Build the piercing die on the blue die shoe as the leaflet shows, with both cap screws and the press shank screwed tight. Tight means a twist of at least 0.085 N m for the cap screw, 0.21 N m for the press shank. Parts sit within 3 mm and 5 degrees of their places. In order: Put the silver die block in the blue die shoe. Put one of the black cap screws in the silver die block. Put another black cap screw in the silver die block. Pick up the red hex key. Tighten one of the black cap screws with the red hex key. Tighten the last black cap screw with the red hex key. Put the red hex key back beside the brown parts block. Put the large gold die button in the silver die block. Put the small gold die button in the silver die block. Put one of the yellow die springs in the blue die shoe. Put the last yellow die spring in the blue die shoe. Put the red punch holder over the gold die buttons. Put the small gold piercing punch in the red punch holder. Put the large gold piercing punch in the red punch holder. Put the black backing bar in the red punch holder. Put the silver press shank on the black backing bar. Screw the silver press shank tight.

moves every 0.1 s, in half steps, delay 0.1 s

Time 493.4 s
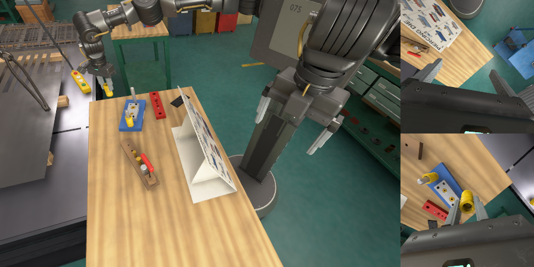C549 R398656451500600499404501528030e456568461 L548581322501600500574500433110e608508309

R503496493502500502500
R502498498
R500500502
hold
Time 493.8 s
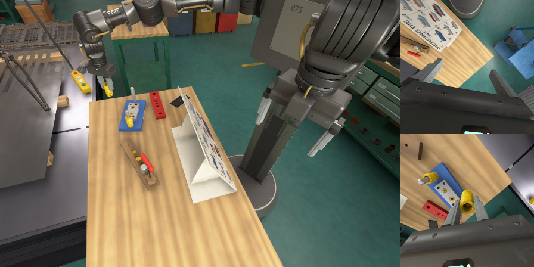C549 R398656449500600501404500527030e456568461 L549581321500600501574500433110e608508308

hold
hold
hold
R510500509500496500500
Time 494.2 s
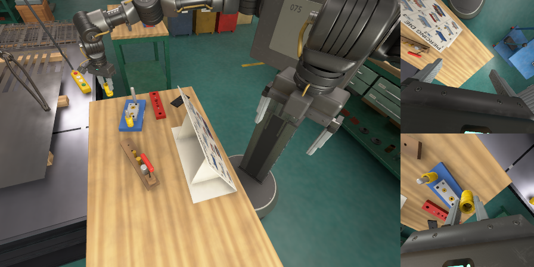C549 R398656450500600500404500528030e456568461 L549581321500600500574500433110e609508308

R516502522500490500500
R523502541500482500500
R529500550498476500500
R533502553498474500500
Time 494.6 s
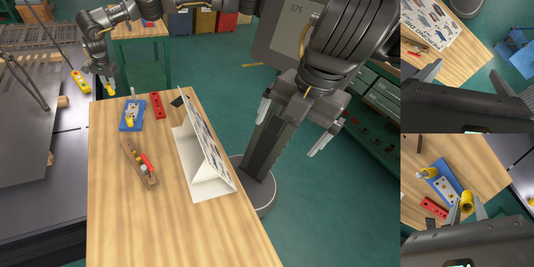C549 R400656453500600501402500522030e456566470 L549581321500600501574500433110e609508308

R536502549498474500500
R538504546500474498500
R538504548500474498500
R531504541500478498500
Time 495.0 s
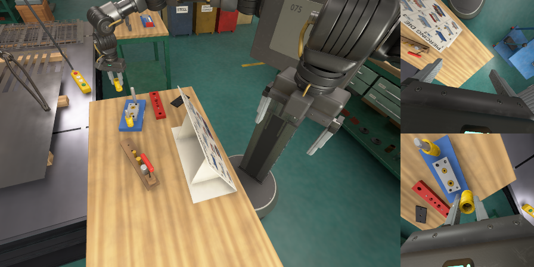C549 R407657463499600500400499504030e457563488 L549581321500600500574500433110e609508308

R524502533500484500500
R511500518500492500500
hold
hold
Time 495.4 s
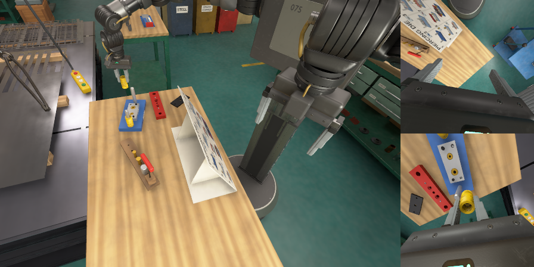C549 R411658469500600500400500493030e460562496 L549581321500600500574500433110e609508308

hold
hold
hold
hold
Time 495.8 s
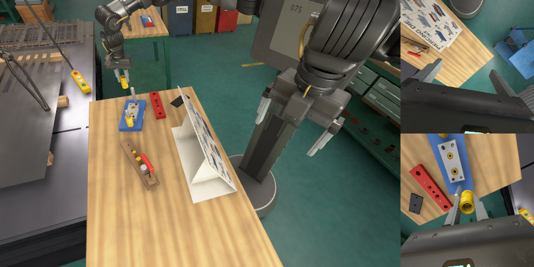C549 R411658469500600500400500493030e460562496 L549581321500600500574500433110e609508308

R502498500
hold
hold
R502498500
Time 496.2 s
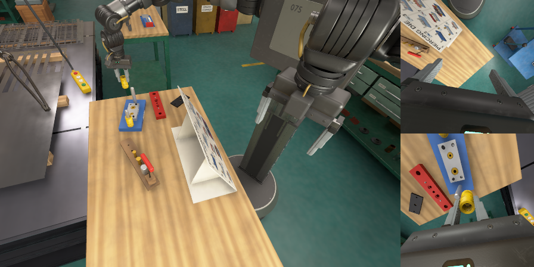C549 R411658469500600500400500493030e460562496 L549581321500600500574500433110e609508308

R507498503
R511500504
R513500504
R514500502
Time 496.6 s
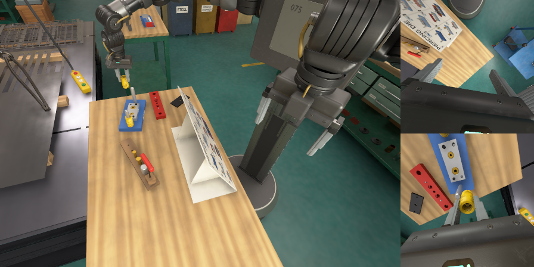C549 R412658470500600500400500493030e460562498 L549581321500600500574500433110e609508308

R514498502
R514500502
R512500502
R512500502
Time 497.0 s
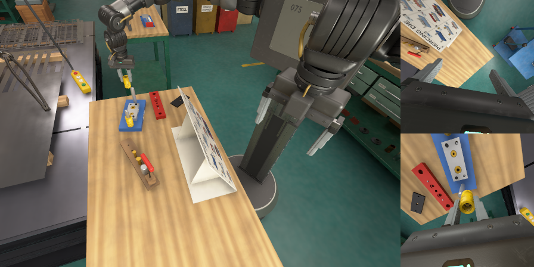C549 R415658470500600500400500493030e461561500 L549581321500600500574500433110e609508308

R513500504
R515500504
R514500502
R512500502
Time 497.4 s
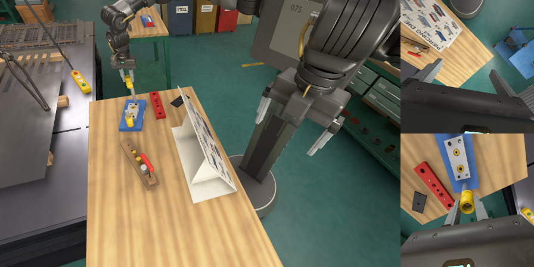C549 R417658471500600500400500493030e462561502 L549581321500600500574500433110e609508308

R510500500
R508502501
hold
R502504502
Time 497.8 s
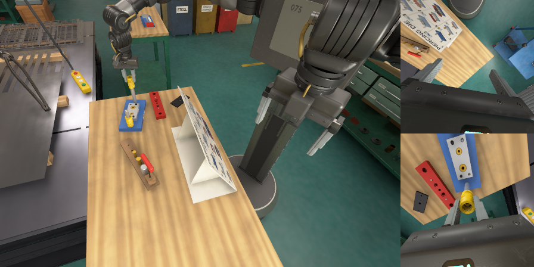C549 R419659471500600500400500493030e462561504 L549581321500600500574500433110e609508308

R502504500
R502504500
R502504498
R500504500
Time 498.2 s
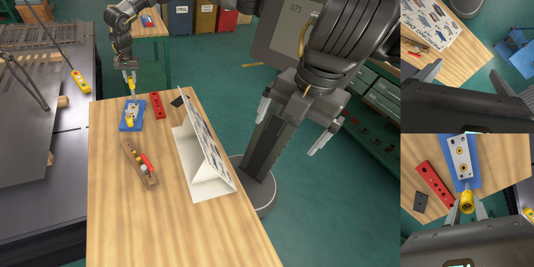C549 R420660471500600500400500493030e462562504 L549581321500600500574500433110e609508308

R500504500
R500504502
hold
R502504502
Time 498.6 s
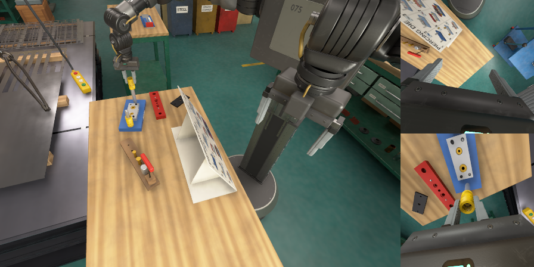C549 R419661471500600500400500493030e462562504 L549581321500600500574500433110e609508308

R502506502
R500500500500500500500
R502496502
hold
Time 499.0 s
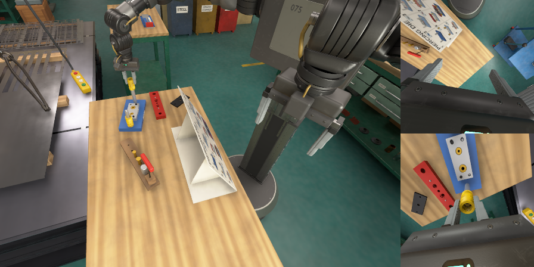C549 R419661471499600499400499493030e462562504 L549581321500600500574500433110e609508308

hold
hold
hold
R502498502502500498500
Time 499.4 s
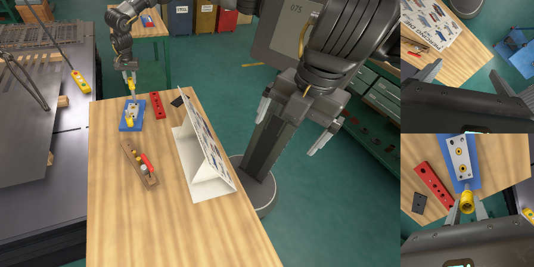C549 R419661471499600499400499493030e462562504 L549581321500600500574500433110e609508308

hold
hold
R505498503
hold
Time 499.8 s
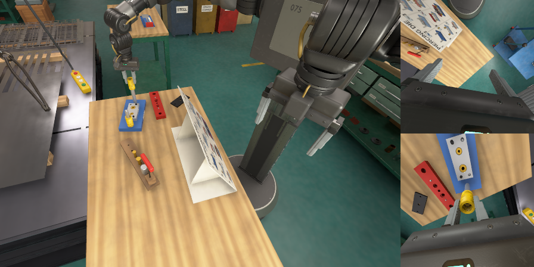C549 R419661471500600499400500493030e462562504 L549581321500600500574500433110e609508308

hold
R502498502
R502500500
R502502500
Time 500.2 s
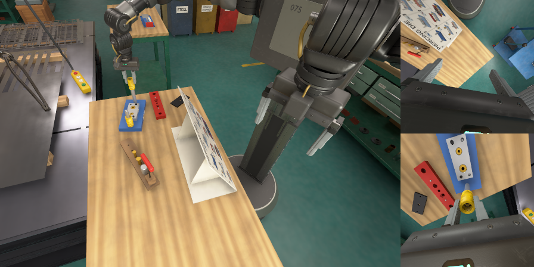C549 R419661471500600499400500493030e462562504 L549581321500600500574500433110e609508308

R500504500
R500504500
R502506500
R502506500
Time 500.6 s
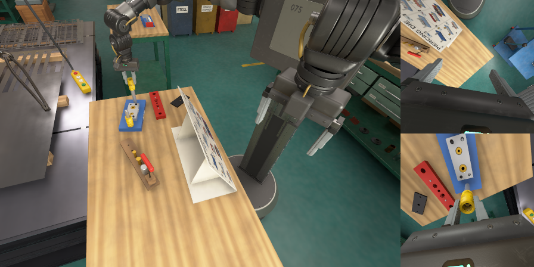C549 R419662471500600500400500493030e462562503 L549581321500600500574500433110e609508308

R502506500
R502504500
R502504500
R502506502
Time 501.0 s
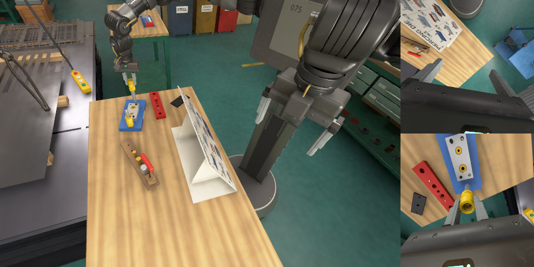C549 R419663471500600500400500493030e462563503 L549581321500600500574500433110e609508308

R502508502
R500510502
R500510502
R500510502
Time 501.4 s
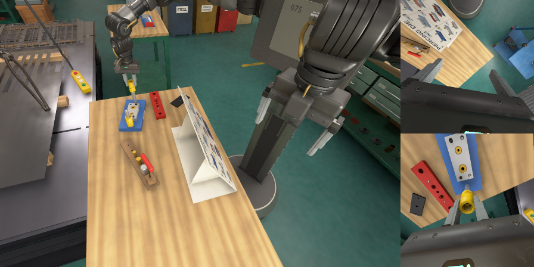C549 R419665471500600500400500493030e462564502 L549581321500600500574500433110e609508308

R500510502
R500510500
R500510500
R500510500
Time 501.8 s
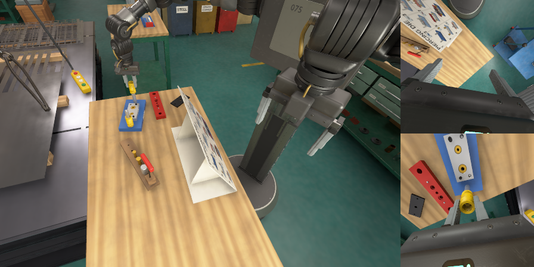C549 R419667471500600500400500493030e462565502 L549581321500600500574500433110e609508308

R500510500
R502510500
R502510500
R502510500
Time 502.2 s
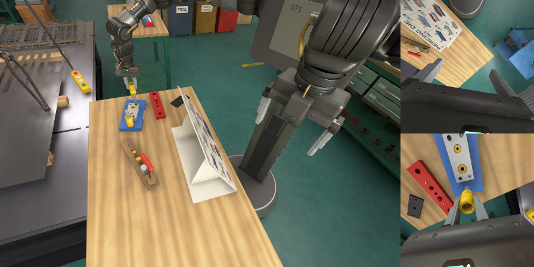C549 R419669471500600500400500493030e461566501 L549581321500600500574500433110e609508308

R500510502
R500510502
R500510502
R502510502
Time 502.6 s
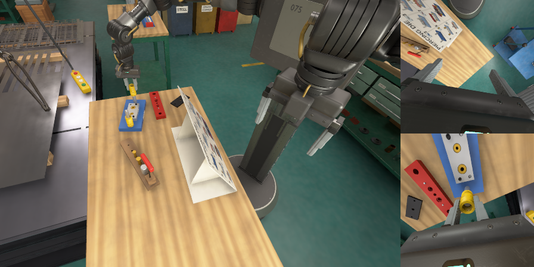C549 R419671471500600500400500493030e461567500 L549581321500600500574500433110e609508308

R502510500
R502510500
R502510500
R502510500
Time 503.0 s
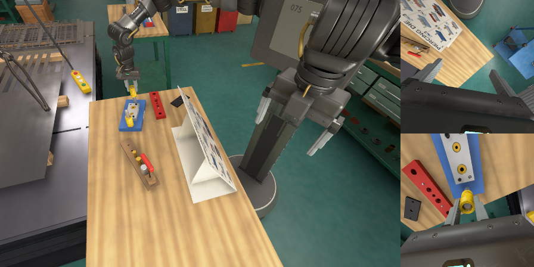C549 R419674471500600500400500493030e461568499 L549581321500600500574500433110e609508308

R502510500
R502510500
R500510502
R500510502
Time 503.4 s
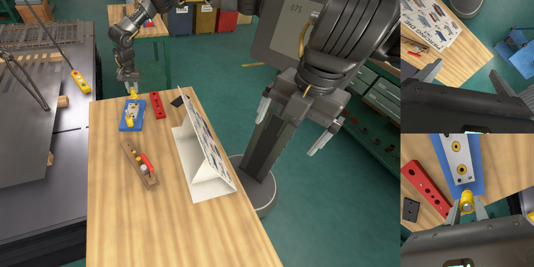C549 R419676471500600500400500493030e461569498 L549581321500600500574500433110e609508308

R500510502
R502510502
R502510502
R502510502
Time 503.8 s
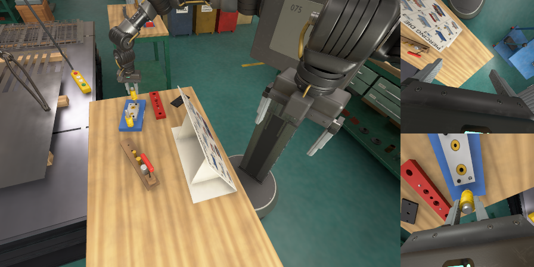C549 R419678471500600500400500493030e461570497 L549581321500600500574500433110e609508308

R502512500
R502512500
R502512500
R500512502
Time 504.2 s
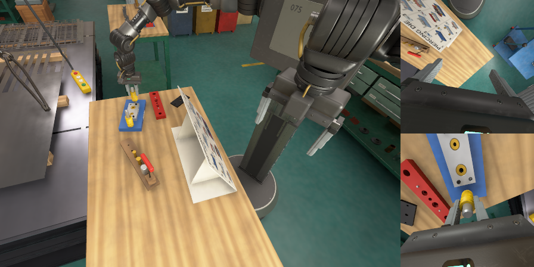C549 R419680471500600500400500493030e461572496 L549581321500600500574500433110e609508308

R500510502
R502508502
R500506502
R500506502
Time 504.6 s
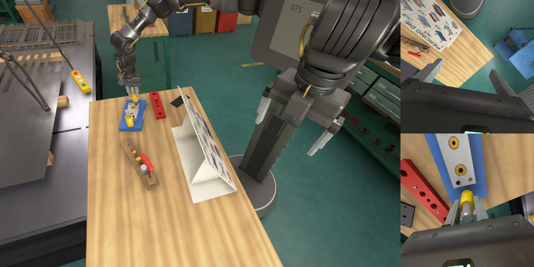C549 R419683471500600500400500493030e461573495 L549581321500600500574500433110e609508308

R502504502
R502504502
R500504502
R500506502
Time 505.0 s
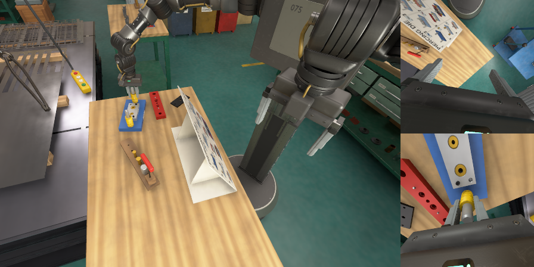C549 R419684471500600500400500493030e461574495 L549581321500600500574500433110e609508308

hold
R502504502
R502504502
R502506502
